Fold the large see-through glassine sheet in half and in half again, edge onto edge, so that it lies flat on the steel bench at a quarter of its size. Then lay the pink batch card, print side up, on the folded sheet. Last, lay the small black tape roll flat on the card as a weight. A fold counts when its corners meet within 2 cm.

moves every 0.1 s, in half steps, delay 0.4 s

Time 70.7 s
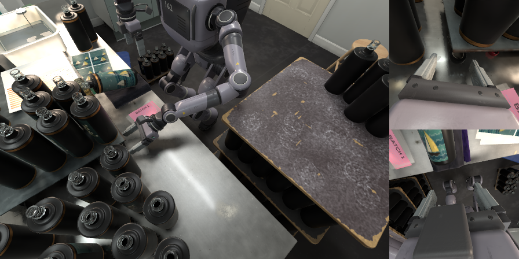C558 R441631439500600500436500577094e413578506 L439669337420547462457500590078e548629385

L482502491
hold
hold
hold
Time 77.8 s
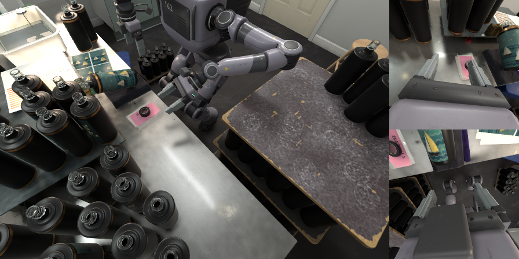C558 R441632439501600500436500577094e413578506 L477640367420547462457500590072e591608402

L428542484524482461468e353530457
L432540484524484461500
L437540485522484464500
L451542489514488473500
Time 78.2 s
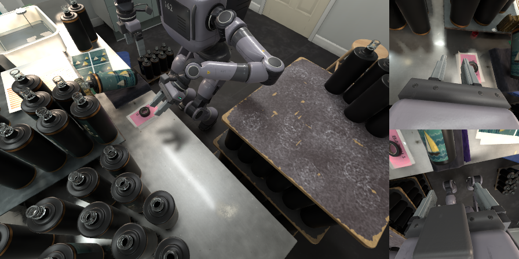C558 R441631439500600500436500577094e413578506 L466647363435566463449498586032e572619390

L467544492508494484500
L484542492
L492540493
L499532495
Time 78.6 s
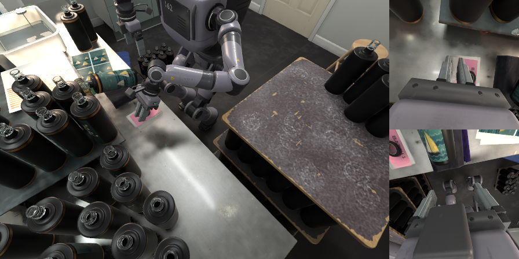C558 R441632439500600500436500577094e413578506 L451656360462588472438498578003e541624384

L500526496
L502524497500498500500
L502522497
L502522497
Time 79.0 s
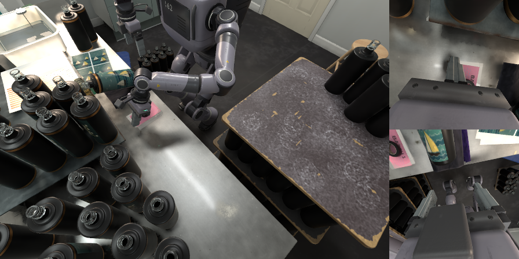C558 R441632439500600500436500577094e413578506 L446666358469592474436500576000e532626385

L504522498
L504516498
hold
L500502500
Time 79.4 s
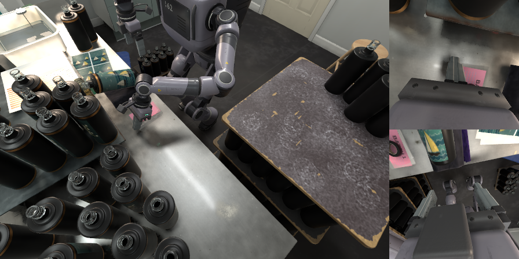C558 R441631439501600500436500577094e413578506 L446671358469591474435500576000e533628385

hold
hold
hold
hold
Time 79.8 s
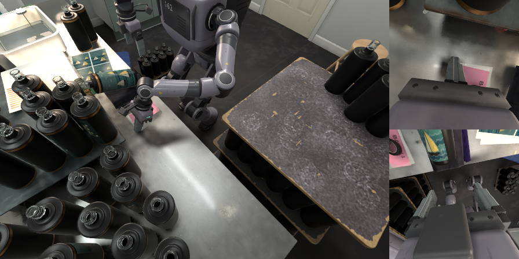C558 R441631439501600500436500577094e413578506 L447674357469591474435500576000e533629385

hold
hold
hold
hold
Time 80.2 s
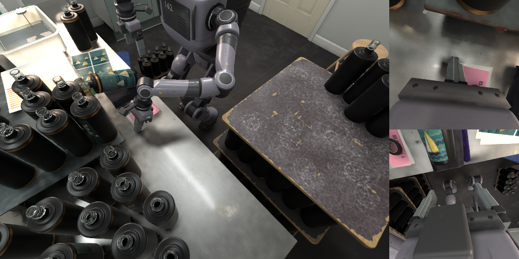C558 R441632439501600500436500577094e413578506 L447674357469591474435500576000e533629385

hold
hold
hold
hold
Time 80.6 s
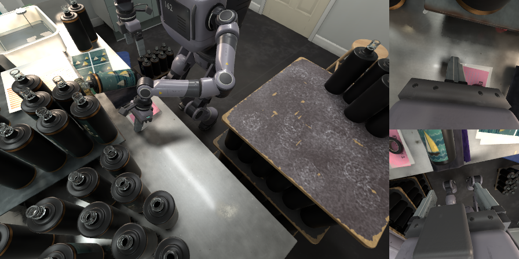C558 R441631439501600500436500577094e413578506 L447674357469591474435500576000e533629385

hold
hold
hold
L500480500500500500510
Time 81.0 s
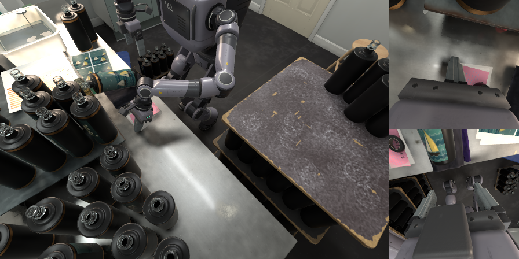C558 R441631439501600500436500577094e413578506 L447674357469591474435500576000e533629385

L500458500500500500520
L499444509
L504448521500500500540
L507460546500500500540
L510474569500500500540
L507482577500500500538
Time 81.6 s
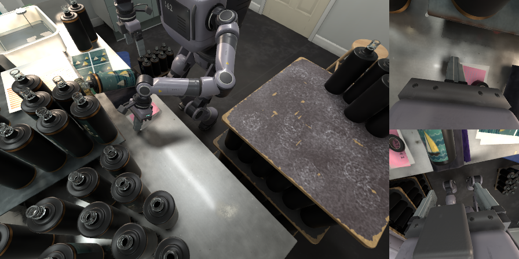C558 R441632439501600500436500577094e413578506 L447669357469591474435500576000e533628385

L501486571
L492492556
L484498537
L489500519
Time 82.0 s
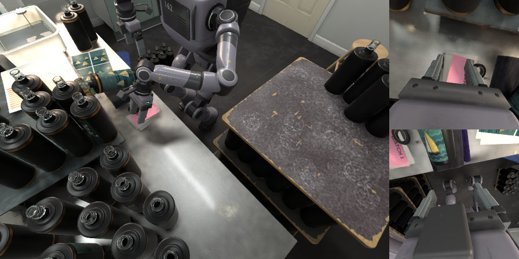C558 R441632439501600500436500577094e413578506 L448660367469591473435500576055e535625384

hold
hold
hold
L496502500503486499500
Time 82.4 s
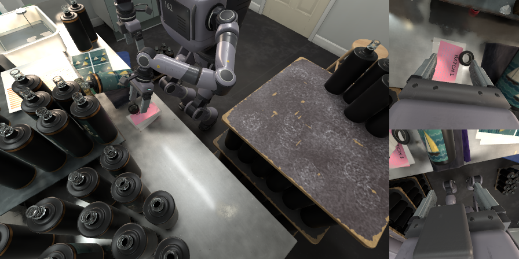C558 R441631439501600500436500577094e413578506 L446658379469591473435500576078e532625385

L493504500505472499500
L492504502508462498500
L492504502511456497500
L491504504511454497500
